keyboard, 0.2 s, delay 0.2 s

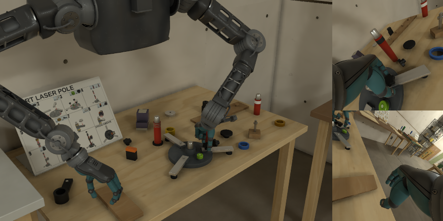R -202 683 867, 0 100 0, 99 0 -16, 48, tips 15 15 124, 21 78 126, 4 78 125, -12 79 121. L 146 754 1272, 0 100 0, 26 0 -97, 30, tips 15 -16 125, 15 -77 126, 6 -43 74, -10 -41 66. Base. Camera 805, -1 42 91, 100 2 0

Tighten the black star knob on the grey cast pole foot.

R> x1 L> w1 q1 x1
